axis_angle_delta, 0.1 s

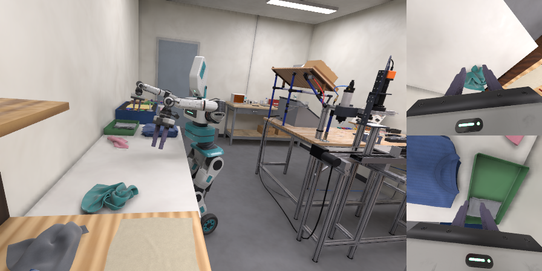R 438 -584 1048, 9 -22 -97, 93 -32 16, 35. L 575 414 1036, 29 16 -94, -37 93 4, 50. Base. Camera 964 1470 1455, -53 -80 -29, -85 52 9

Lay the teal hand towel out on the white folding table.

right position: 0.4 4.0 1.2; rotation: 0.22 0.51 0.83 1.8; gripper: 3.2
left position: 1.3 1.1 -1.0; rotation: 0.09 -0.23 -0.97 5.7; gripper: 3.2
base: 0.0 0.0 0.0
